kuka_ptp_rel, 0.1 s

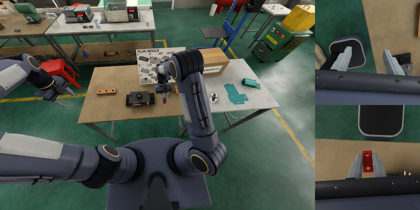R joints -30 60 -27 80 6 75 3, 446 -91 144, -44 -6 -89, -13 99 0, 19. L joints 48 10 25 93 -24 71 -124, 386 442 315, 0 0 -100, 96 -30 0, 64. Torso joints 590. Base. Camera 40 -5 787, 50 -5 -86, -9 -100 0

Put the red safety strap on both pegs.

R: PTP_REL {A1 -4.43, A2 -1.92, A3 -1.85, A4 4.79, A5 0.97, A6 -9.68, A7 2.03}
R: GRIP(10.9)
L: PTP_REL {A1 -0.03, A2 -0.05, A3 0.03, A4 -0.16, A5 0.04, A6 0.21, A7 -0.04}
SET_torso({t1 -1.3})
